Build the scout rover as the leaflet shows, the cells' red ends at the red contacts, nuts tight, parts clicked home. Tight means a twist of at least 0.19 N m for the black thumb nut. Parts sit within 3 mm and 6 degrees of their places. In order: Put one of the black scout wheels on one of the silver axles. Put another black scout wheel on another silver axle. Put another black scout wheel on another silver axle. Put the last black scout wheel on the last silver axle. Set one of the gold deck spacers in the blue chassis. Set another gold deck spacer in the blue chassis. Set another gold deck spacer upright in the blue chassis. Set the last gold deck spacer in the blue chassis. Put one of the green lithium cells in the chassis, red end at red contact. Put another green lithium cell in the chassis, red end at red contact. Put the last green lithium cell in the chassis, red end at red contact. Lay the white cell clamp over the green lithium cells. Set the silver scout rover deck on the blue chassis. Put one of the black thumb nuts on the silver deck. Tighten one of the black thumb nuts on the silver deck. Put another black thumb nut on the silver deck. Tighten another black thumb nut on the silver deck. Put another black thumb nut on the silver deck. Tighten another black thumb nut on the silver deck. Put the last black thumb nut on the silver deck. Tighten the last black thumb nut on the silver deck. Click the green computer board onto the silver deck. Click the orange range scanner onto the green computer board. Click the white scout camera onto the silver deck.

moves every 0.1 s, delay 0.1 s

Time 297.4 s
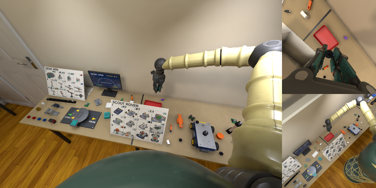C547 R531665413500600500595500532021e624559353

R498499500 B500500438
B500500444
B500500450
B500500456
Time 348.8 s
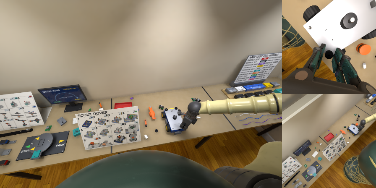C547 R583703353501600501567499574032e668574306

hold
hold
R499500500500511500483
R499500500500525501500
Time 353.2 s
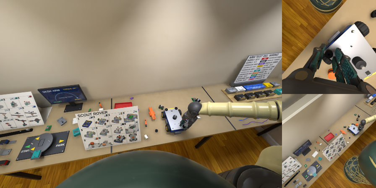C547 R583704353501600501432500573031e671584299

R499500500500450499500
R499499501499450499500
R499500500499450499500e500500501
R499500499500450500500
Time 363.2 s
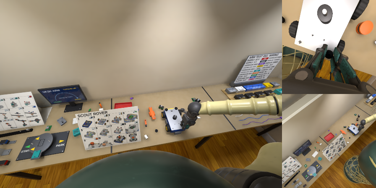C547 R583704352501600501599499516022e669577304

R499499500500551501500
R499499500500551501500
R499499500500551501500
R499499500501551501500e502506494
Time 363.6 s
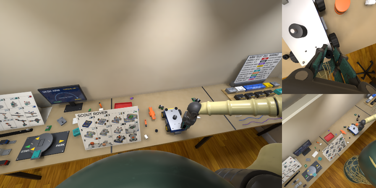C547 R583704352501600501581500442021e669578303

R499499500501551501500
R499499500501551501500
R499499500501551501500
R499499500501551501500
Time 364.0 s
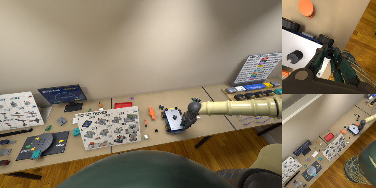C547 R583704352501600500517500402021e669580302

R499500500502550501500
R499500500502551501500
R499500501501551501500e501507495
R499500501501551501500
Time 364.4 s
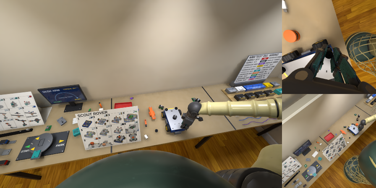C547 R583704353501600501444501417021e670581302

R499500501501551501500
R499500501501550501500
R499500501501551500500
R499499501501551501500
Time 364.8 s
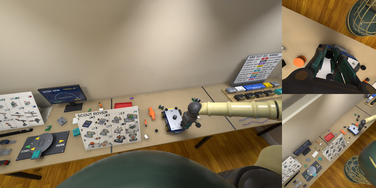C547 R583704353501600501402501480021e670583300

R499499501501551501500
R499499501501551501500
R499499500501551501500
R499499500501551501500e501504496
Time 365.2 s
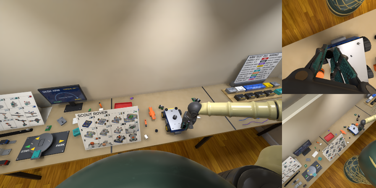C547 R583704353501600501416500555021e671583300

R499499500501550501500
R499499500501550501500
R499499500501551501500
R500499500501542500500
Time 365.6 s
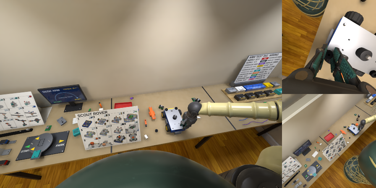C547 R583704352501600500478500598021e671584299

R500499500501521500500
hold
hold
hold
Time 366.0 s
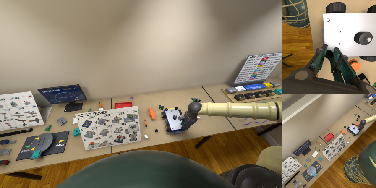C547 R583704352501600501516499599021e671584299

hold
R499499500500489500515
R499499500500476500510
R500500500501463499500e500501499
R500500500500454499500
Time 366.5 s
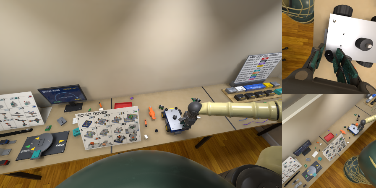C547 R583704353500600501491499600033e671584299

R500500499500451500500
R499500500500450500500
R499499500500450499500
R499500500500450499500
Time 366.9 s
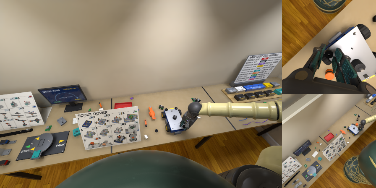C547 R583705353500600501426500567032e671584299

R499500500500450499500e500501500
R500500499500450499500
R500499499499450499500
R499499500499450500500
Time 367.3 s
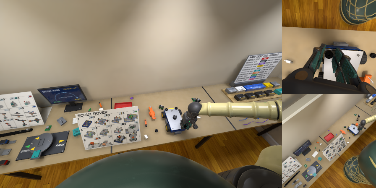C547 R583704352501600501400501497032e671583300

R499500501500450500500
R500500500500450499500
R500499499500450499500
R499499500500450499500e500499500
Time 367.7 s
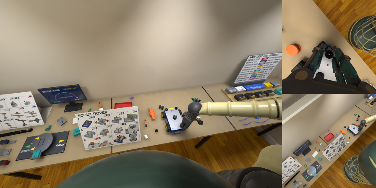C547 R583704353501600502430502429031e670581301

R499499500499450499500
R499500499499450499500
R499500500500450500500
R500499500500450500500
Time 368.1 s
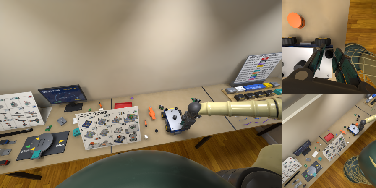C547 R583705353501600501498501400032e670581302

R500499499500451499500
R499499499500450499500e499498502
R499500500499450499500
R500500500499450499500
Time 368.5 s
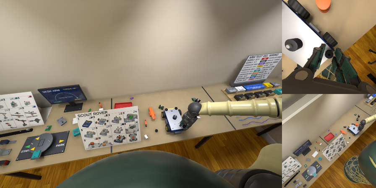C547 R583704352500600501568501426032e670579302

R500499499500449499500e499497502
R499499499500448499500
R499500499500448499500
R499499501500449500500e498496503
